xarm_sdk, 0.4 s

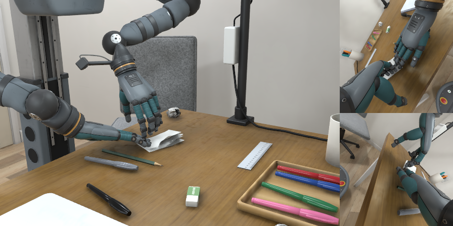R 316 -146 709, 19 11 -98, 29 94 16, 32, tips 55 104 74, 26 146 94, 4 156 99, -18 145 98, -40 123 85. L 293 -13 770, -6 17 -98, -92 37 12, 81, tips 15 1 124, 21 -94 125, 4 -95 125, -12 -95 121, -28 -96 107. Camera 869 -703 1085, -54 79 -30, 83 56 -2
right.set_servo_cartesian([316.0, -146.3, 709.0, 170.8, 8.3, 161.8])
right.set_gripper_position(284)
right.move_thumb(55.3, 103.8, 74.1)
right.move_index(26.4, 145.9, 93.8)
right.move_middle(3.8, 155.9, 98.7)
right.move_ring(-17.7, 145.2, 97.6)
right.move_little(-39.6, 122.5, 84.7)
left.set_servo_cartesian([292.9, -13.2, 770.4, 173.1, 7.9, -112.8])
left.set_gripper_position(715)
left.move_thumb(14.9, 1.1, 124.5)
left.move_index(21.1, -94.4, 125.1)
left.move_middle(3.8, -94.9, 125.0)
left.move_ring(-12.4, -95.2, 121.2)
left.move_little(-27.6, -95.8, 106.7)

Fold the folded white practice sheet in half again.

right.set_servo_cartesian([315.4, -147.5, 701.9, 172.1, 8.3, 161.9])
right.set_gripper_position(261)
right.move_thumb(56.0, 104.3, 74.2)
right.move_index(26.8, 143.3, 97.2)
right.move_middle(4.1, 153.4, 101.7)
right.move_ring(-17.8, 144.9, 96.9)
left.set_servo_cartesian([293.1, -13.1, 770.5, 173.1, 7.9, -112.8])
left.set_gripper_position(713)
left.move_thumb(14.9, 1.0, 124.5)
left.move_index(21.1, -94.2, 125.1)
left.move_middle(3.7, -94.9, 124.9)
left.move_ring(-12.4, -95.3, 121.2)
left.move_little(-27.6, -96.2, 106.5)
